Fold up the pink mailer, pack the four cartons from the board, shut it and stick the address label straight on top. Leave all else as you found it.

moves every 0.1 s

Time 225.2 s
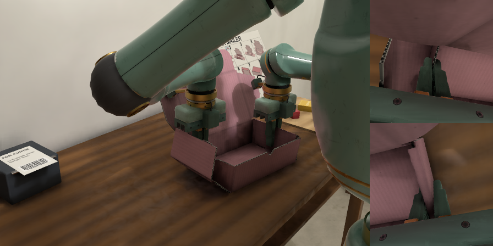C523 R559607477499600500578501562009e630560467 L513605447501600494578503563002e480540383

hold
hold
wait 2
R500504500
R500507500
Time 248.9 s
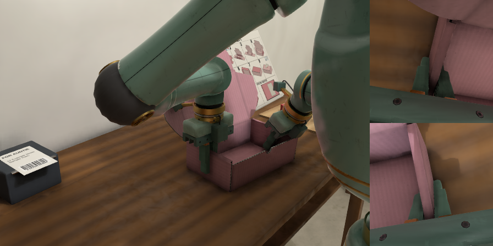C523 R559610479466585540577501563009e647564463 L518611442502600494576503565009e481543379

L498502501508500506500
L497503501510500508500
L496503502511501509500
L496503502511501509500
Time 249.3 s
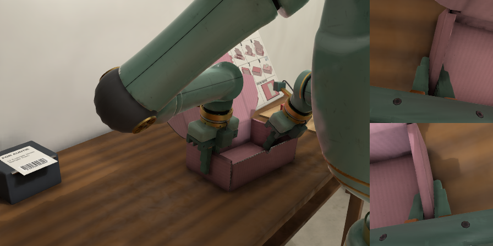C523 R559610479467585540577501563009e647564463 L517611443490599508576502565009e482544376

L496503503512500510500
L495503503512500510500
L495502503512500509500
L495502503511500509500
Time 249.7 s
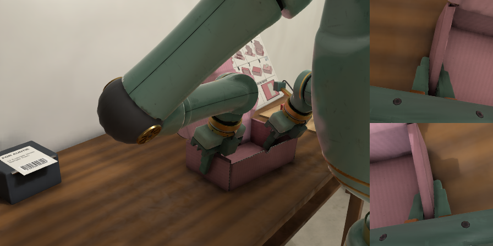C523 R559610479467585540578501563009e647564463 L516612444478595523576502565009e484546371

L496502503510500508500
L496501503510500508500
L496501503509499508500
L496501502506499505500
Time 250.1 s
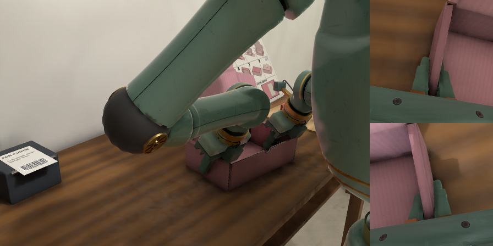C523 R559610479467585540578501562009e647564463 L515612445468588535575502566009e486548368

hold
hold
L497502501
L497504501
L497507501
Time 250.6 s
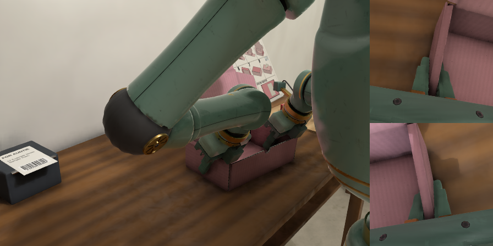C523 R559610479467586540578501562009e647564463 L515612445468588536576501566009e486548368

L497510501
L497511501
L498510500
R499506500 L498510500
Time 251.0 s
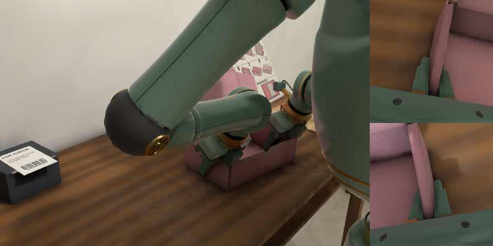C523 R559610479467586540578501563009e647564463 L515613445467587536576501566009e487549367

L498511500
L498512500
L498512500
L498512500500500500503
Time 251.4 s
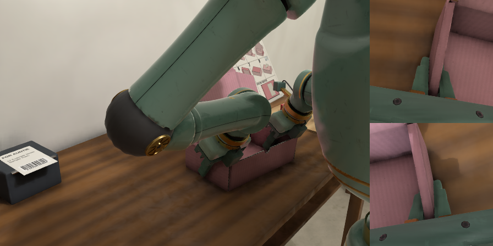C523 R559610479467586540578501563009e647564463 L515614445467587536575502566010e487549368

hold
L498512500
L497510501501499501497
L497510501
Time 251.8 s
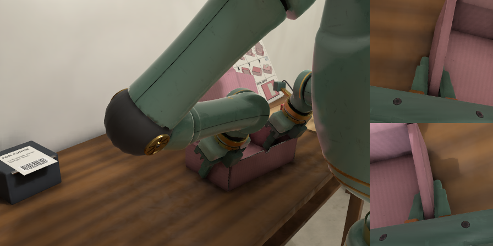C523 R559610479467586540578501563009e647564463 L516614445469589535576501565011e487549368

R499505501 L497511501
hold
hold
R499506500 L496512501
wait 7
L496511502503499504497
L495510503505499505500
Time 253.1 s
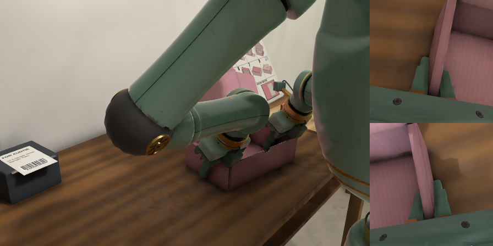C523 R559610479467585540578501563009e647564463 L516614445469589535576501565010e487549368

L494509504507499507500
L493508505509499509500
L493509505509499508500
L493510505
